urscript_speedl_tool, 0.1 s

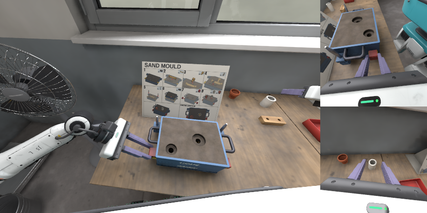R 648 346 392, 27 59 76, 94 0 -33, 60. L -48 444 150, 72 69 -9, -12 0 -99, 32. Base. Head -6 48. Camera 513, 0 75 66, 100 0 0

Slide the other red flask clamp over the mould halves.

speedl(in_tool([0.000, 0.000, 0.000, 0.00, 0.00, 0.00]), a=5) # right
rq_move(135) # right
speedl(in_tool([0.015, -0.004, 0.016, 0.00, 0.00, 0.00]), a=5) # left
rq_move(210) # left
set_base([0.000, 0.000, 0.00])
set_head([0.00, 0.00])
